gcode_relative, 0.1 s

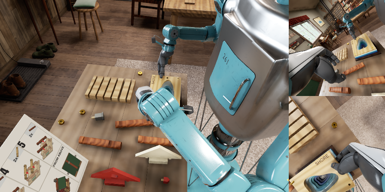R 277 -291 72, 23 81 -54, 1 -56 -83, 2, tips 18 41 122, 17 59 126, 2 57 125. L 432 45 233, 2 -18 -98, -12 98 -18, 43, tips 15 -18 124, 21 -76 125, 4 -76 125. Base. Camera 525 466 748, -14 -68 -72, -98 20 1

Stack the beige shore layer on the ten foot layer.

T1 G91 G1 X-1.8 Y-4.6 Z0.3 A0.0 B0.0 C0.0 S1.4
T1 M100 (thumb) -0.5 -4.6 1.5
T1 M100 (index) 0.5 4.8 0.9
T1 M100 (middle) -0.1 2.1 0.5
T2 G91 G1 X0.0 Y0.0 Z0.0 A0.0 B0.0 C0.0 S42.5
